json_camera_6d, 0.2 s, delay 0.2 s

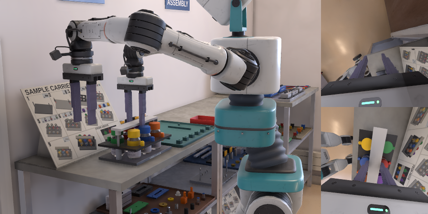R -91 53 1563, 1 99 17, -87 -7 49, 43. L -227 36 1263, 2 99 17, -77 -10 63, 54. Base. Camera 446, -2 -99 -17
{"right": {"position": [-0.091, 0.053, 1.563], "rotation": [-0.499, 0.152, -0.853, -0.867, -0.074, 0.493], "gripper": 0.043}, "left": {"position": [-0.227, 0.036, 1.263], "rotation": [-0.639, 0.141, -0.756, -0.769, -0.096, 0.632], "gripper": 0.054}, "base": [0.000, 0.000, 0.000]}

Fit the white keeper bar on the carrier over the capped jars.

{"right": {"position": [-0.091, 0.052, 1.564], "rotation": [-0.491, 0.153, -0.857, -0.871, -0.072, 0.486], "gripper": 0.055}, "left": {"position": [-0.227, 0.036, 1.264], "rotation": [-0.639, 0.141, -0.757, -0.769, -0.095, 0.632], "gripper": 0.054}, "base": [0.000, 0.000, 0.000]}
